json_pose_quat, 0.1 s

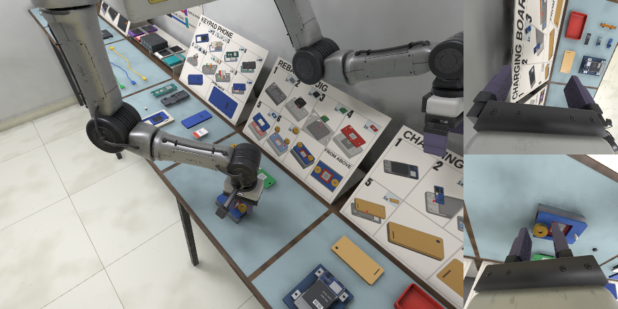R 345 -51 61, 0 0 -100, -86 -51 0, 38. L 617 274 329, 38 0 -93, 0 -100 0, 94. Base. Camera 683 -358 747, -54 43 -73, 62 79 0
{"right": {"position": [0.345, -0.051, 0.061], "rotation": [0.000, -0.868, 0.497, 0.001], "gripper": 0.038}, "left": {"position": [0.617, 0.274, 0.329], "rotation": [0.001, -0.981, 0.001, -0.192], "gripper": 0.094}, "base": [0.000, 0.000, 0.000]}

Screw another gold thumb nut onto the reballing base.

{"right": {"position": [0.345, -0.051, 0.063]}, "left": {"position": [0.617, 0.273, 0.329]}}
